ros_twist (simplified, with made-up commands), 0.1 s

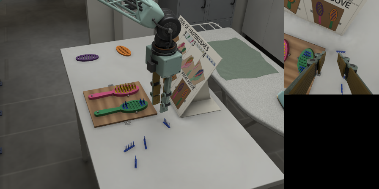R 979 -98 972, -1 1 -100, 22 -97 -1, 45. Base. Camera 577 -1039 1779, 26 76 -60, 95 -32 1

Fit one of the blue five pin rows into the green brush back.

twist: {linear: {x: 0.040, y: -0.080, z: -0.095}, angular: {x: -0.04, y: -0.06, z: 0.08}}
gripper: {position: 0.045}
cmd_vel: {linear: {x: 0.000, y: 0.000}, angular: {z: 0.00}}
